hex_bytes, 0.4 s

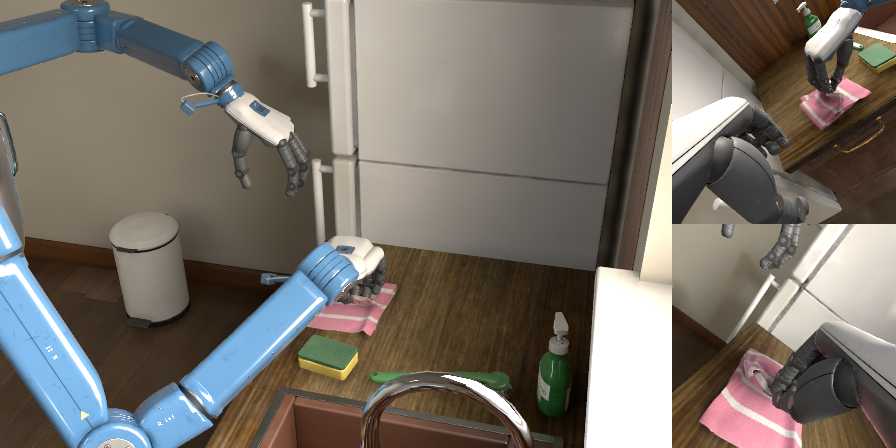R -20 960 1321, 8 94 34, 22 -35 91, 0, tips 20 60 176, 30 73 178, 5 73 178, -18 70 173, -39 73 155. L -178 830 1551, -1 100 0, -95 0 31, 80, tips 22 -16 176, 29 -117 178, 6 -117 178, -17 -118 173, -39 -120 155. Camera 1001, -2 52 86, 100 4 0

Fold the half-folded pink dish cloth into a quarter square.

7F77FA7FE800800800FFF8008008008008008008008008008008008008008008008037FA80380080080068C800800800800800800800800800800800800800800800
